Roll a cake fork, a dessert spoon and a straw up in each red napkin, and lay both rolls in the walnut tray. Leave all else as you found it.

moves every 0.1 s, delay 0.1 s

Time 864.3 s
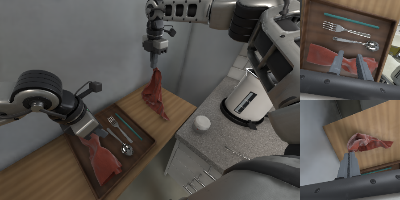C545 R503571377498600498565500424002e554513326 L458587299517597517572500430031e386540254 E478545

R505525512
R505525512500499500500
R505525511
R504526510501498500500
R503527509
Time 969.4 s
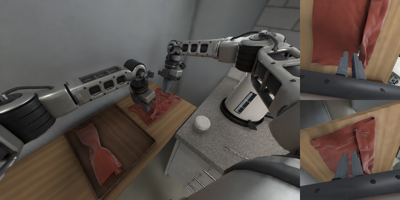C545 R518601365482594471571492430010e570532325 L495603338515599506571493430011e436546284 E478545

R498507498499500503503 L500505501500500502495
R499503498499500502503 L500503500
R499501500500500501496
R500500500
hold
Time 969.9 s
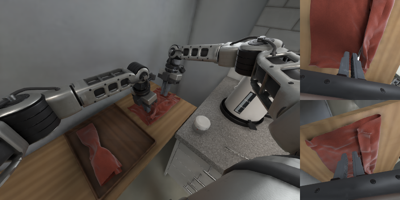C545 R517603365477593470571495430007e571533325 L495606338513599506571495430006e437546284 E478545

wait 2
R500501499 L499501500
R500503499 L499502500
R499506498 L500504499501500499500
R499507497499500501500 L501505499
R499507497 L501506500
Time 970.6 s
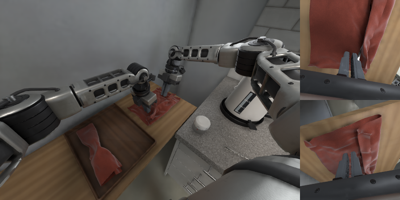C545 R517605364477593470571495430007e571534325 L495607338514599507571495430006e436547284 E478545

R499507498 L501506500
R499506498 L500504500501500499500
R500504499499500501500 L499503499
hold
R500500500
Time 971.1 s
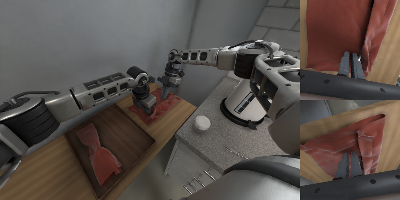C545 R517608363476592468571495430007e571536325 L495609338515599508571495430006e435548284 E478545

hold
hold
R500500500
R500501500
L500501501
R499501499
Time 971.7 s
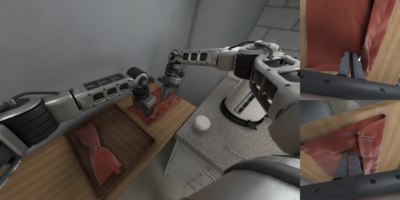C545 R516608363476592468571495430007e571536325 L495609338515599508571495430006e435549284 E478545

R499502499 L500502500
hold
R500501500500500500504 L501502500500500500504
R501501499 L501501499
R501502498500500500504 L501501499500500500503
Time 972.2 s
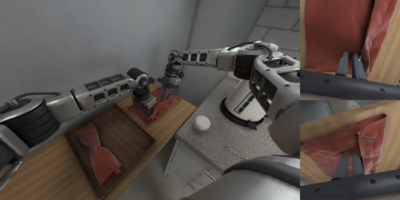C545 R516609362476592468572495430011e571536325 L496610338515599508571495430010e436549284 E478545

R502502498 L501502499
R502501498500500500505 L502502498500500500504
R502501498 L502501498
R501502498500500499505 L501501498499500500504
R502502497 L501502498
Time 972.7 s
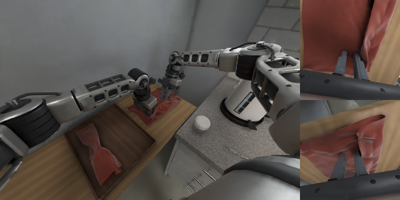C545 R517609361476592469571495430025e572536325 L496610337515599508571495430021e436549284 E478545

R502501498500500500504 L502502499500500500504
R503501498 L502501498
R502502498500500500505 L502501498500500500503
R502501498
R502501498499500500505 L502501499499500500504
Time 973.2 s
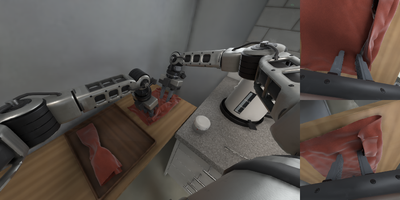C545 R518609360476592469571495430034e574536324 L497610336515599508571495430029e436549284 E478545

R502502498 L502501498
R502502498500500500504 L502501498500500500504
R503501497500500499500 L502501498
R503501498499500499505 L502502499500500499504
R502502498 L502501499
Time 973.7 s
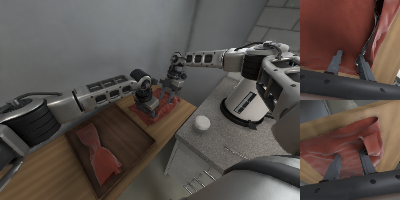C545 R519609359476592469571495430048e576536324 L498610336515599508571495430041e436549284 E478545

R502502498 L501501498499500500497
hold
hold
hold
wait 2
L501501500500500499505
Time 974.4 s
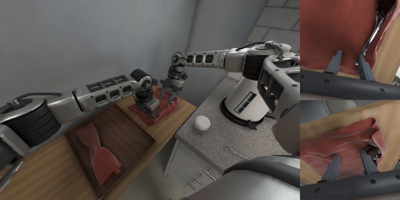C545 R520609359476592469571495430048e576536323 L498610335515599508571495430038e436549284 E478545

hold
R500500500 L500500501500500500496
R500496501500500499500 L500497501
R500490502501500499503 L500491501500499500497
R500484502501501499503 L499485500
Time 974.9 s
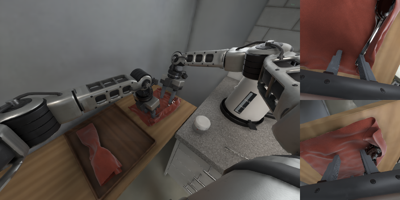C545 R520607359477592469571495430051e577535323 L499608335515599508572495430035e436548284 E478545

R502481502501501499490 L499482499
R504483502501500498500 L500482499499500500500
R509485501501499496489 L502484497499500499489
R515487497502499495500 L507486491498500498500
R521489493502500494490 L511487487498500498491
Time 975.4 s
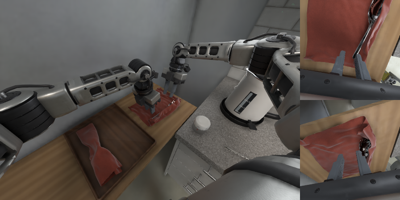C545 R524598359482594472571493430030e580530322 L500599333516598506572493431024e434544284 E478545

R526492490502500494500 L515489483498501498500
R527495489502499494492 L517494482498500498495
R526499487502499494500 L518499482498500498500
R525501487501500494496 L518503482497500498500
R525503487501499494500 L517506483497500497500
